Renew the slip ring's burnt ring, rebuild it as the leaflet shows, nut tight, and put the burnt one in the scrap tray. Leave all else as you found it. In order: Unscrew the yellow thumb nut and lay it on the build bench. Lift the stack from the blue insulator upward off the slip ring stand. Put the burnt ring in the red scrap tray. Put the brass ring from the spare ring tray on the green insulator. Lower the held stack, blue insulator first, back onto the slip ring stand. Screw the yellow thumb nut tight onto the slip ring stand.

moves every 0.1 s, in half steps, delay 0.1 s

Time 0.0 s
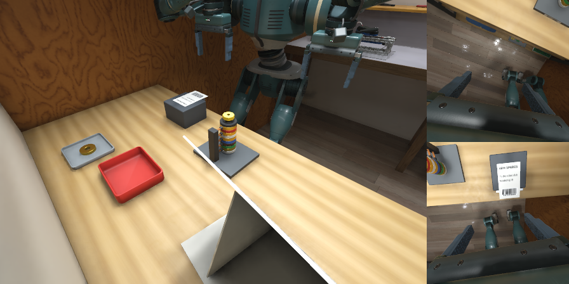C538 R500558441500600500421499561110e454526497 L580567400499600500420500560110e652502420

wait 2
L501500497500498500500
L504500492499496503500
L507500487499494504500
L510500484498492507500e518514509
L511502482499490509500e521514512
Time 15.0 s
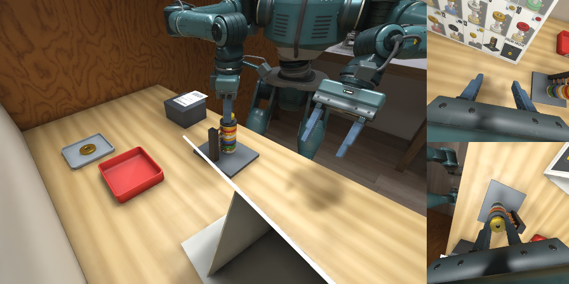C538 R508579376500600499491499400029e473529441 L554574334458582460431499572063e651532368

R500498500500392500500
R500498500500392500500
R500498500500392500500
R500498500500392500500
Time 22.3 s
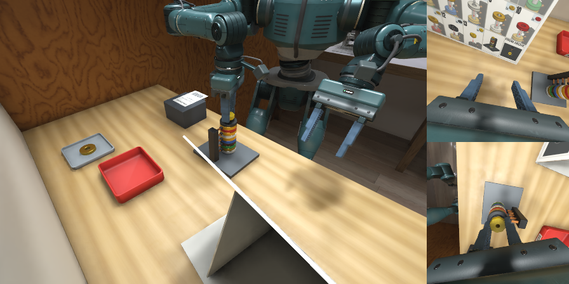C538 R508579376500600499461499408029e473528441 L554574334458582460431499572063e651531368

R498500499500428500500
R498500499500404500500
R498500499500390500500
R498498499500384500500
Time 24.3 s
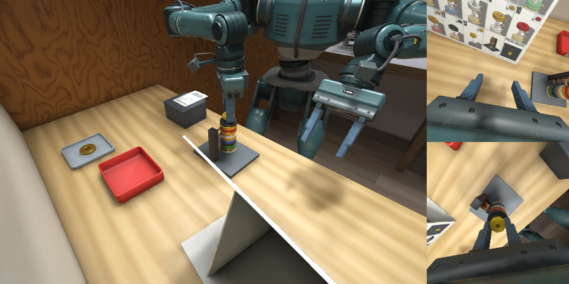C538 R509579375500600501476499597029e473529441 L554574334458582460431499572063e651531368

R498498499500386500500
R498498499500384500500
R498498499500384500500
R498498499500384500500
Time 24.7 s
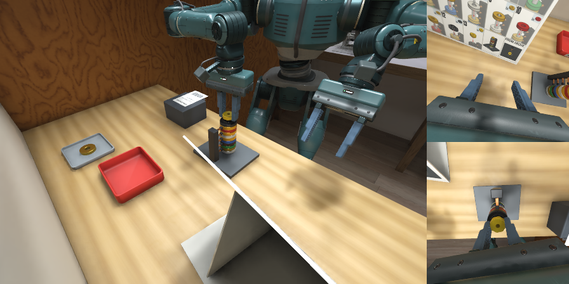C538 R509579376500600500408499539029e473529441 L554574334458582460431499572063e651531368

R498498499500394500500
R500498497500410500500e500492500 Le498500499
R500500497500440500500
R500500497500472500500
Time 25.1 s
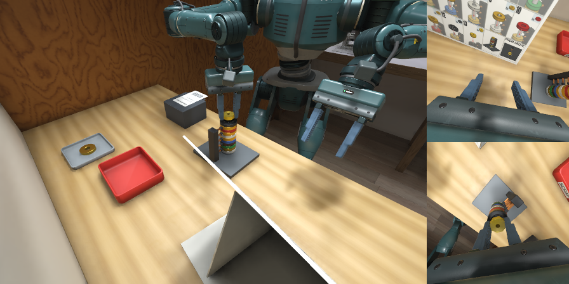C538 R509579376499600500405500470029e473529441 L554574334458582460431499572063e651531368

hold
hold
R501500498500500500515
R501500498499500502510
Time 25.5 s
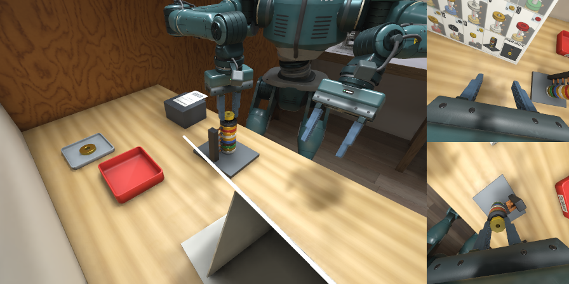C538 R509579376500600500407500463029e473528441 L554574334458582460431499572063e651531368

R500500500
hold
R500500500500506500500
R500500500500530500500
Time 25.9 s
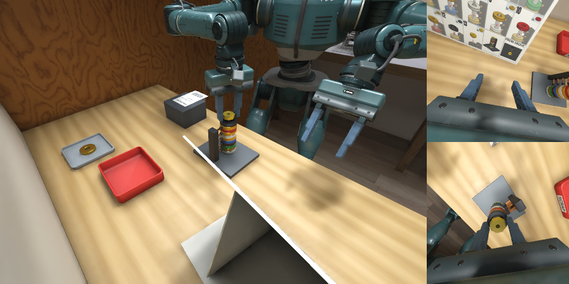C538 R509579376499600500407499463039e473528441 L554574334458582460431499572063e651531368

R500500500500558500500
R500500500500586500500
R500500500501604498500
R500500500500612500500
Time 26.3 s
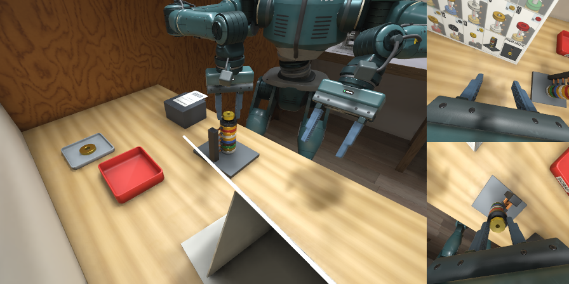C538 R509579376499600500400499510039e473529441 L554574334458582460431499572063e651531368

R500500500500614500500
R500500500500616500500
R500500500500616500500
R500500500500616500500
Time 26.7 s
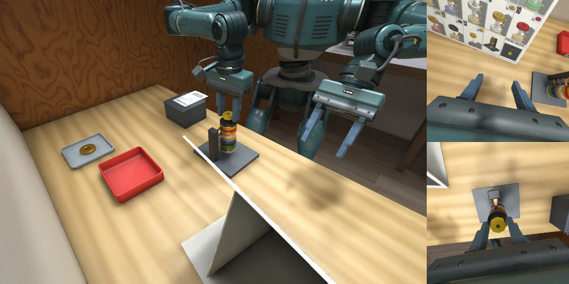C538 R509579375499600501432499573039e473529441 L554574334458582460431499572063e651531368

R500500500500616500500
R500500500500616500500
R500500500500614500500
R500500500500614500500e500494500
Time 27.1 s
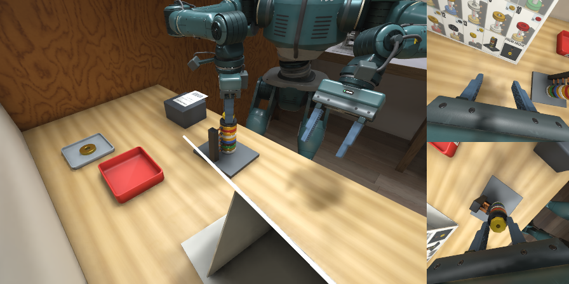C538 R509579375500600501508499600039e473529441 L554574334458582460431499572063e651531368

R500500500499616502500
R500500500499616502500
R500500500500614500500
R500500500500614500500
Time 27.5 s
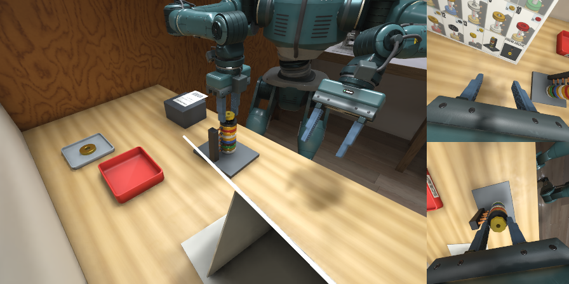C538 R509579375500600501585499553039e473528441 L554574334458582460431499572063e651530368

R499500502500616500500
R500500503500616500500
R500500500500616500500
R500500500500614500500
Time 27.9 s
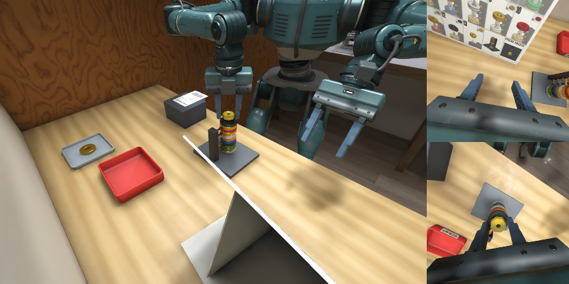C538 R508578376501600500596499473039e473529441 L554574334458582460431499572063e651530368

R500500500500616500500
R500500500500616500500e500492500
R500500500500616500500 Le500506500
R500500500500614500500
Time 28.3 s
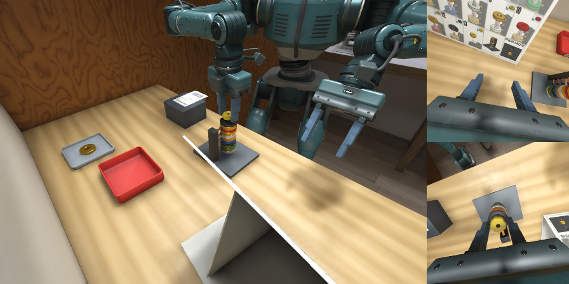C538 R508579376501600499554499416039e473528441 L554574334458582460431499572063e651530368

R500500500500612500500
R498496499500598500500
R498498499500578500500
R500500500500544500500
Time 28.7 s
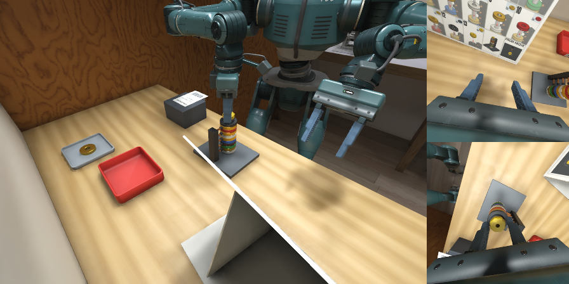C538 R508578376500600499473499404039e472528442 L554574334458582460431499572063e651531368

R500502500502516501500
hold
R500500500500500500461
hold
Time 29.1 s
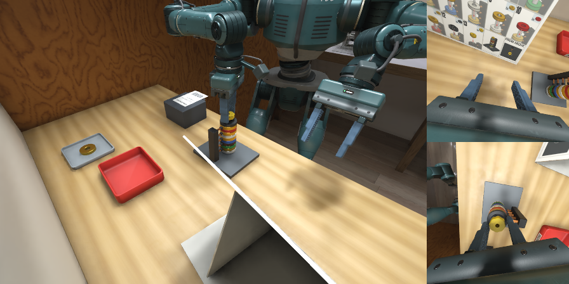C538 R508579376499600500460500408039e473528441 L554574334458582460431499572063e651531368

hold
hold
R498500499500494500500
R500500500500470500500
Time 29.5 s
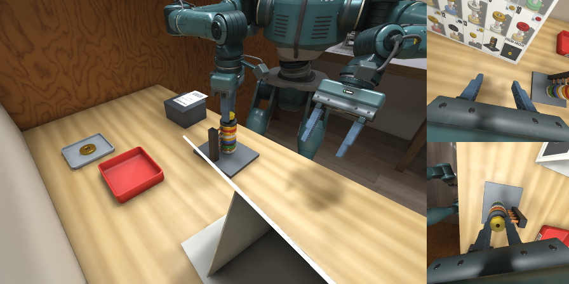C538 R508578376500600499460499408029e473528441 L554574334458582460431499572063e651531368

R500500500500442500500
R500500500500414500500
R500500500500396500500
R500500500500388500500
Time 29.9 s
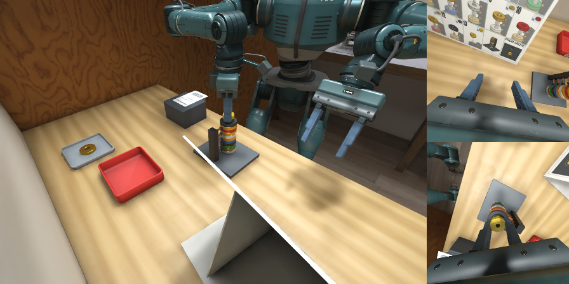C538 R508578376500600499506499400029e473529441 L554574334458582460431499572063e651531368

R500500500500386500500
R500500500500384500500e501496498
R500500500500384500500
R500500500500384500500
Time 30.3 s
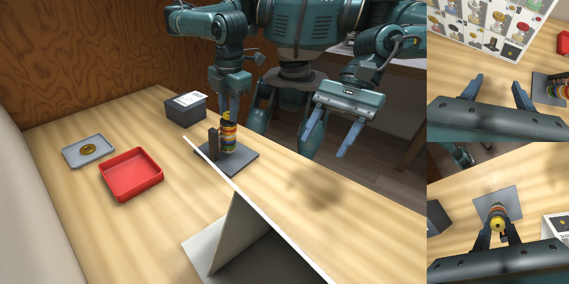C538 R508578375500600499571499429029e473528441 L554574334458582460431499572063e651531368

R500502500500384500500
R500502500500384500500
R500500500500384500500
R499500502500386500500
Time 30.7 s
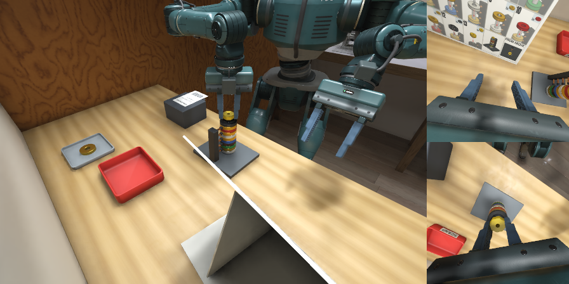C538 R509578375501600500600499505029e473528441 L554574334458582460431499572063e651531368

R499500502500384500500
R499500502500384500500 L500500500
R499500502500384500500
R497500500500386500500
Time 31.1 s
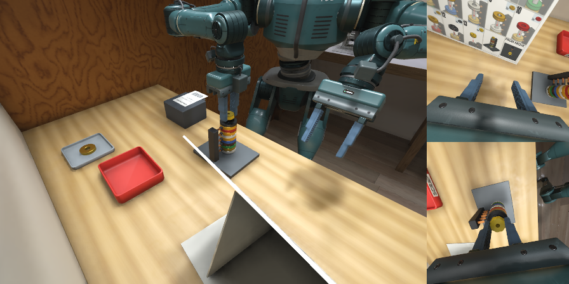C538 R509578375501600501556499583029e473529441 L554574334458582460431499572063e651531368

R497500500500386500500
R497500500500384500500
R497500500500384500500
R497500500500386500500
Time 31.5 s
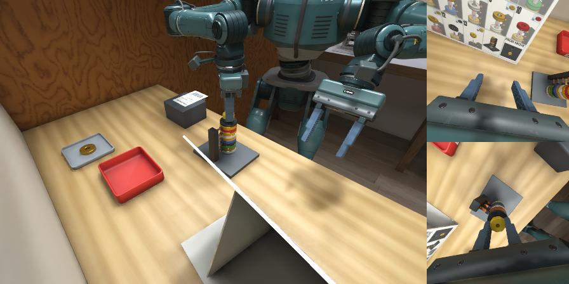C538 R509578375500600501486499599029e473529441 L554574334458582460431499572063e651531368

R497500500500386500500
R497500500500384500500e501494498
R498500499500384500500
R498500499500384500500
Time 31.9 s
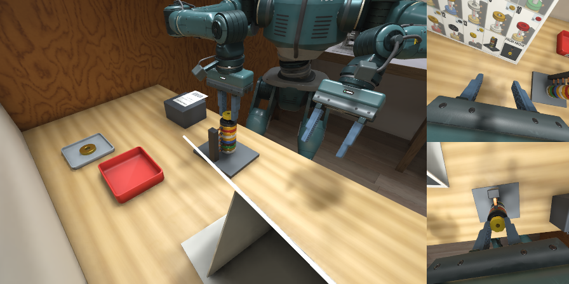C538 R509578376500600501418499557029e473529441 L554574334458582460431499572063e651531368

R498500499500388500500
R498500499500402500500
R498500499500422500500
R498500499500456500500
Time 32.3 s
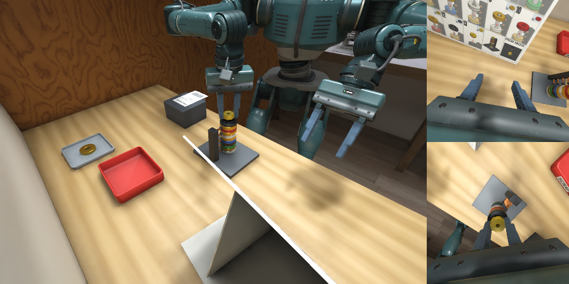C538 R509578376499600500402499482029e473529441 L554574334458582460431499572063e651531368

R498500499500484500500
hold
hold
R498500499500500500515
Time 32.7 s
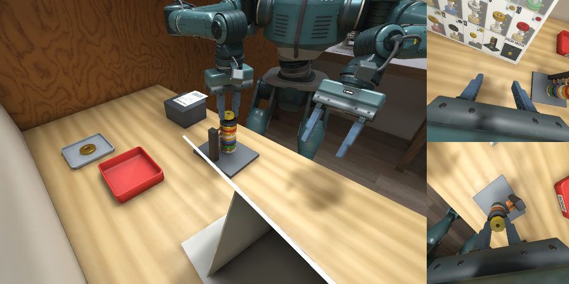C538 R509578376499600500407499463029e473529441 L554574334458582460431499572063e651531368

R498500499500500500510
hold
hold
R502498501500506500500
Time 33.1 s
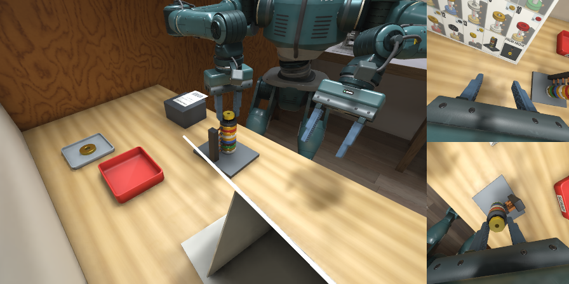C538 R508578376499600500407499463039e473529441 L554574334458582460431499572063e651531368

R500500500500530500500
R501500498500558500500
R501500498500586500500
R502500501500604500500
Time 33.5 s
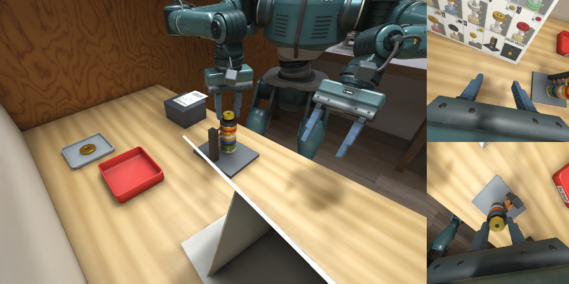C538 R509578376499600500401499483039e473529441 L554574334458582460431499572063e651531368

R500500500500612500500
R500500500500614500500
R500500500500616500500
R500500500500616500500e500496500
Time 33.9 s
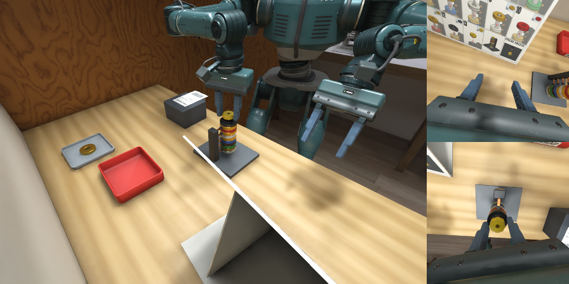C538 R509578376499600501424499565039e473529441 L554574334458582460431499572063e651531368

R500500500500616500500
R500500500500616500500
R502502501500614500500
R500500500500614500500
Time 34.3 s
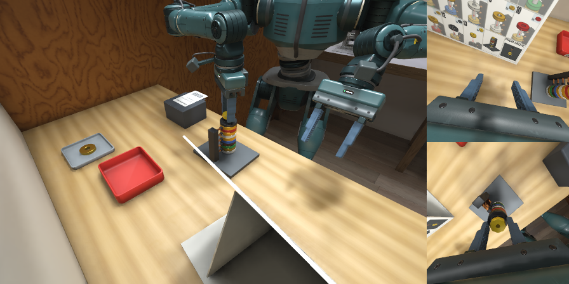C538 R509578375500600501487499599039e473528441 L554574334458582460431499572063e651531368

R500500500500616500500
R500500500500616500500
R500500500500616500500e499492502 Le500502500
R500500500499614502500
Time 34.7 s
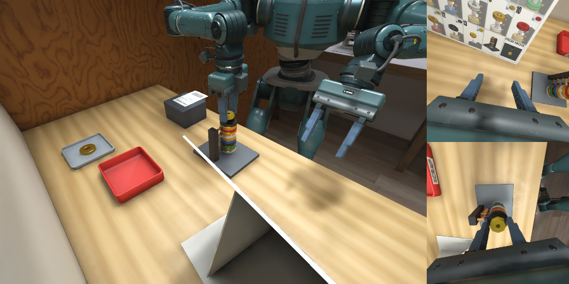C538 R509578375501600501565499576039e473529441 L554574334458582460431499572063e651531368

R500498500499614502500
R500500500500616500500
R500500500500616500500
R500500500500616500500
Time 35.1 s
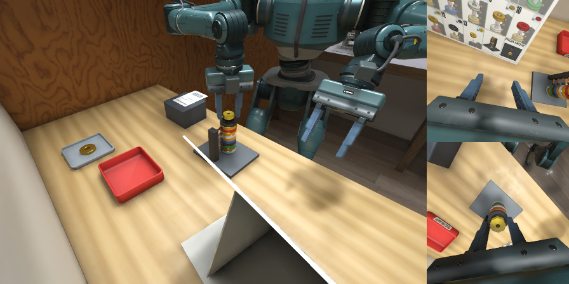C538 R508578375501600500600499504039e473528441 L554574334458582460431499572063e651531368

R500500500500616500500
R500500500500614500500
R500500500500614500500
R500500500500616500500
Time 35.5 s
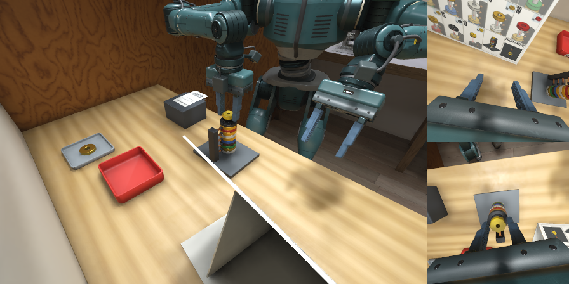C538 R508578376500600499563499422039e473528441 L554574334458582460431499572063e651531368

R500500500500616500500
R500500500500612500500
R500500500500598500500
R500500500500576500500e500494500 Le498500499
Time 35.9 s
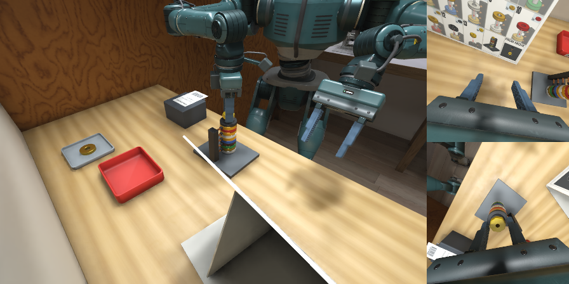C538 R508578376500600499487499401039e473528441 L554574334458582460431499572063e651531368

R500500500500544500500
hold
hold
R500500500500500500461
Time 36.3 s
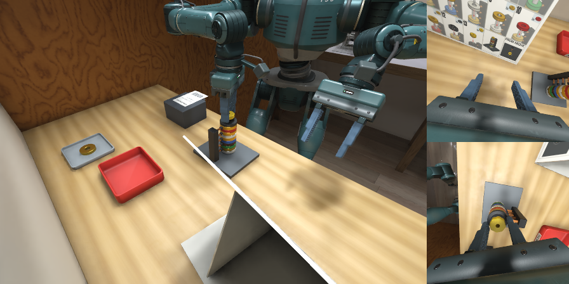C538 R509578376499600499460499408039e473527441 L554574334458582460431499572063e651531368

hold
hold
hold
R500500500500494500500
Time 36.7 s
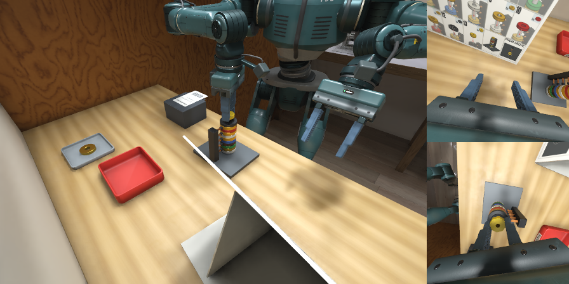C538 R509578376499600499460499408029e473527441 L554574334458582460431499572063e651531368

R500500500500472500500
R500500500500442500500
R500500500500414500500
R500500500500396500500
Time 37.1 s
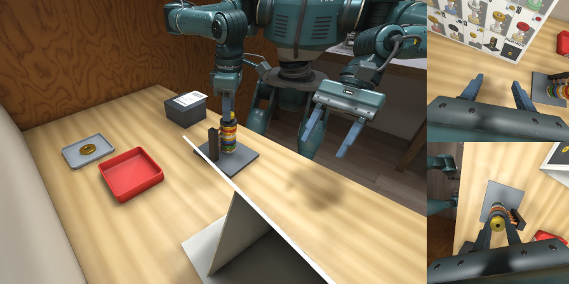C538 R508578376500600499487499401029e473528441 L554574334458582460431499572063e651531368

R500500500500386500500
R500502500500384500500
R500502500500384500500
R500500500500384500500
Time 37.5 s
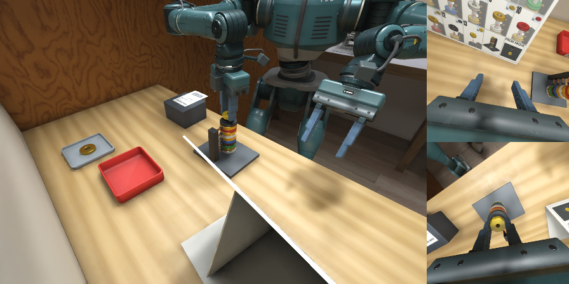C538 R508578376500600499555499416029e473528441 L554574334458582460431499572063e651531368

R500500500500386500500
R500500500500386500500
R500502500500384500500
R500502500500384500500
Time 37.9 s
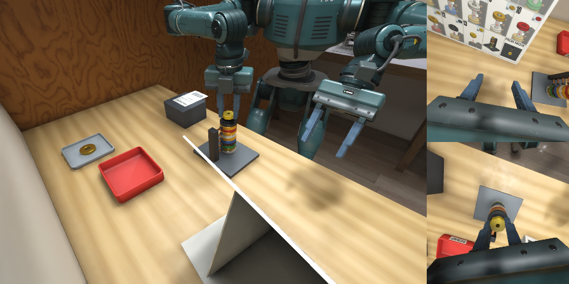C538 R508578375501600500600499494029e473528441 L554574334458582460431499572063e651531368

R500502500500384500500
R500502500500384500500
R500502500500386500500e501494498
R500502500500386500500
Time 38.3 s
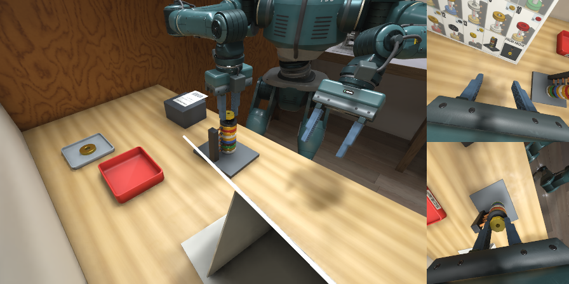C538 R509578375501600500572499570029e473528441 L554574334458582460431499572063e651531368

R500502500500384500500
R499502502500384500500
R499502502500384500500
R499502502500384500500
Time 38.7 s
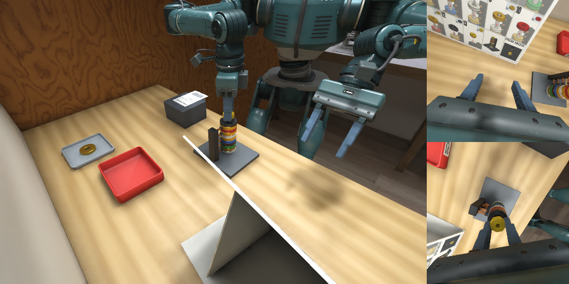C538 R509578375500600501508499600029e473528441 L554574334458582460431499572063e651531368

R498502499500384500500
R498500499500384500500
R498500499500386500500
R498500499500386500500
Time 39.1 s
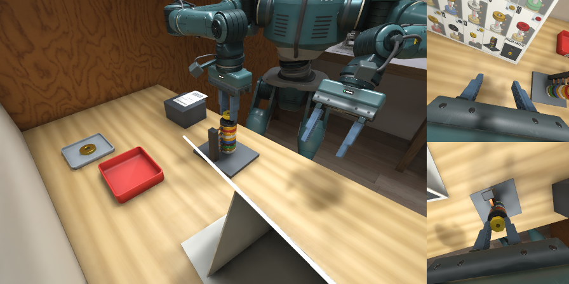C538 R509578376500600501424499565029e473528441 L554574334458582460431499572063e651531368

R498500499500384500500
R500500500500386500500
R500500500500402500500
R500500500500424500500
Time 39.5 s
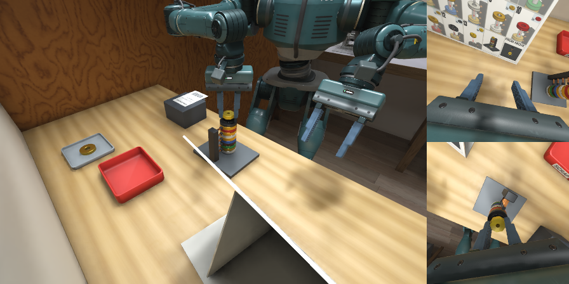C538 R509578376499600500400499499029e473529441 L554574334458582460431499572063e651531368

R500500500500456500500
R500500500500482500500
hold
hold
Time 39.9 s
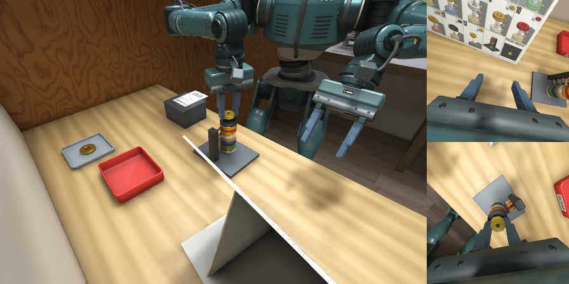C538 R509578376499600500407499463029e473529441 L554574334458582460431499572063e651531368

R500500500500500500515
R500500500500500500510
hold
hold
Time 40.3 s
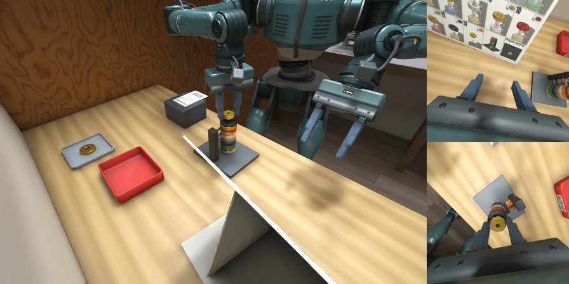C538 R509578376499600500407499463039e473529441 L554574334458582460431499572063e651531368

R500500500500506500500
R500500500500530500500
R500500500500558500500
R501500498500586500500
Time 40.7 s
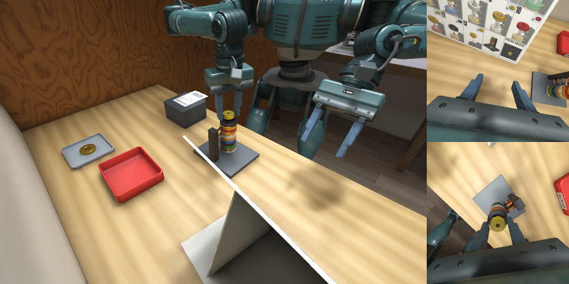C538 R509578376499600500404499471039e473529441 L554574334458582460431499572063e651531368

R501500498500604500500
R500500500500612500500e500496500
R500500500500614500500
R500500500500616500500
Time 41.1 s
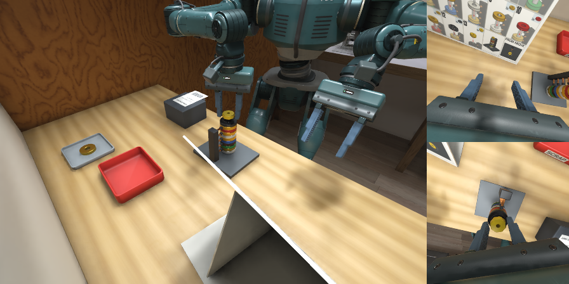C538 R509578376499600501412499548039e473528441 L554574334458582460431499572063e651531368

R500502500500616500500
R500500500500616500500
R500500500500616500500
R500500500500616500500
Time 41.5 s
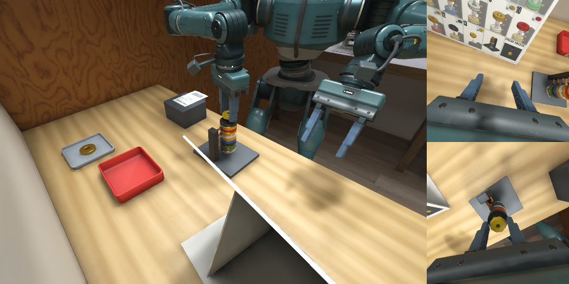C538 R509578375500600501477499597039e473529441 L554574334458582460431499572063e651531368

R500500500500614500500e499494502 Le500502500
R500500500499614502500
R500500500499616502500
R500500500500616500500
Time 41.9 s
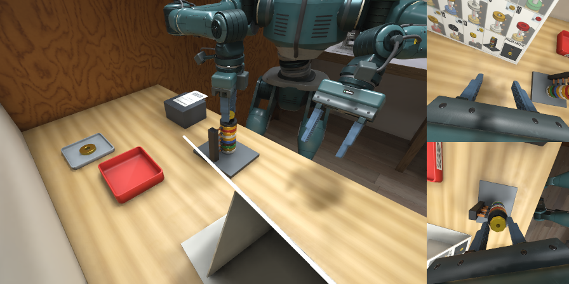C538 R509578375500600501547499588039e473528441 L554574334458582460431499572063e651531368

R500500500500616500500
R497500500500616500500
R498500499500614500500
R500500500500614500500
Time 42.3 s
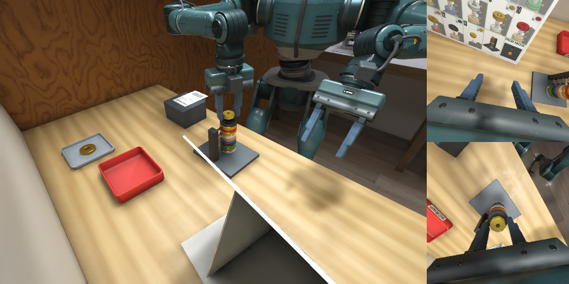C538 R508578375501600500599499514039e473528441 L554574334458582460431499572063e651531368

R502500501500614500500
R500500500500616500500
R498500499500616500500e499494502 Le498500499
R500500500500616500500
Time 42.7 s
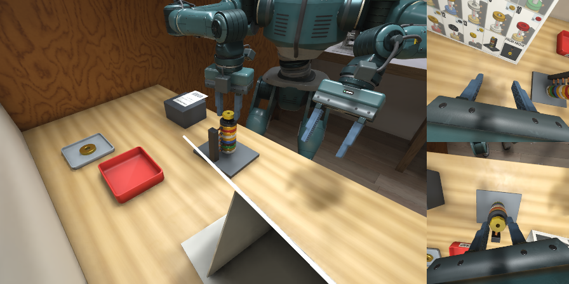C538 R508578375501600500577499436039e473528441 L554574334458582460431499572063e651531368

R500500500500616500500
R500498500500616500500
R500500500500612500500
R500500500500598500500
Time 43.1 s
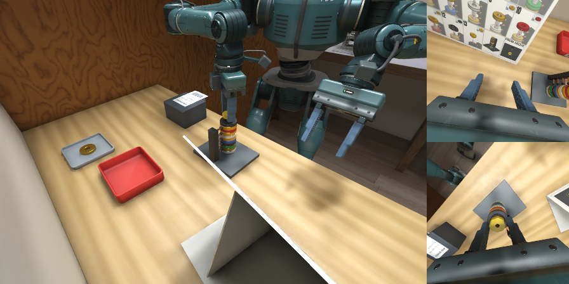C538 R508578376500600499515499401039e473528441 L554574334458582460431499572063e651531368

R500502500500576500500
R500500500500544500500
hold
hold
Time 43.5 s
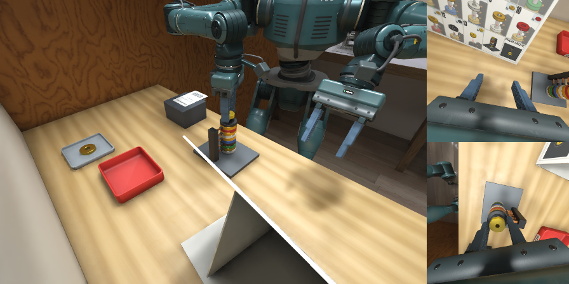C538 R509578376500600499460499408039e473528441 L554574334458582460431499572063e651531368

R500500500500500500461
hold
hold
hold
